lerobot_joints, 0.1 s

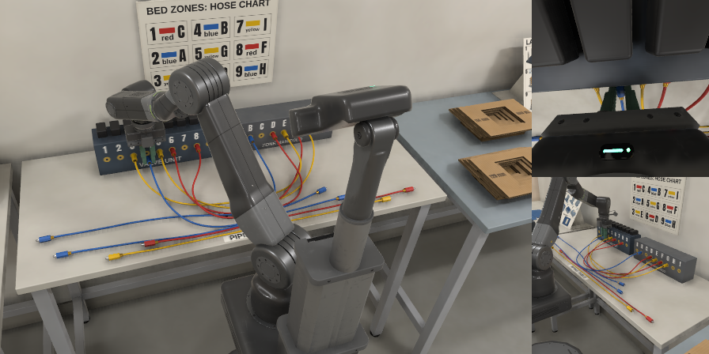R joints -31 45 68 0 67 30, 594 240 65, 0 0 -100, 0 -100 0, 15. Torso joints 405. Base. Camera -611 331 1006, 71 -28 -65, -33 -94 6
{"j1.pos": -30.6, "j2.pos": 44.9, "j3.pos": 68.1, "j4.pos": -0.2, "j5.pos": 67.0, "j6.pos": 30.5, "grip.pos": 13, "t1.pos": 405.0, "forward.pos": 0.0, "left.pos": 0.0, "turn_left.pos": 0.0}

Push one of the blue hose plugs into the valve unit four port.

{"j1.pos": -30.5, "j2.pos": 45.2, "j3.pos": 67.2, "j4.pos": -0.2, "j5.pos": 67.5, "j6.pos": 30.3, "grip.pos": 0, "t1.pos": 405.0, "forward.pos": 0.1, "left.pos": 0.0, "turn_left.pos": 0.0}
